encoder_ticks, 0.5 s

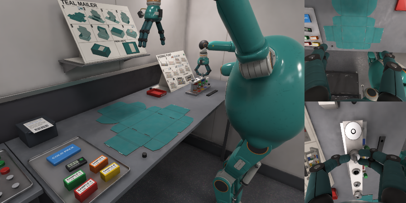R joints 67 70 -53 103 -91 97 46, 437 -304 106, -7 -2 -100, -100 -1 7, 16, tips 0 -19 130, 12 15 131, -12 13 131. L joints -13 145 28 79 -39 95 -78, 396 378 397, 1 1 -100, 0 -100 -1, 126, tips 0 75 145, 12 -74 147, -12 -74 147. Torso joints 486. Base. Camera -129 1036 461, 58 -72 -38, -78 -63 0
2809,2847,1446,3215,1017,3150,2566,16,0,-19,130,12,15,131,-12,13,131,1896,3699,2362,2951,1604,3127,1159,126,0,75,145,12,-74,147,-12,-74,147,486,0,0,2048

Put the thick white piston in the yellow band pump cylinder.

2836,2855,1460,3214,1041,3180,2569,29,0,-23,129,12,23,130,-12,23,131,1896,3699,2362,2951,1605,3127,1159,126,0,75,145,12,-74,147,-12,-74,147,486,0,0,2048
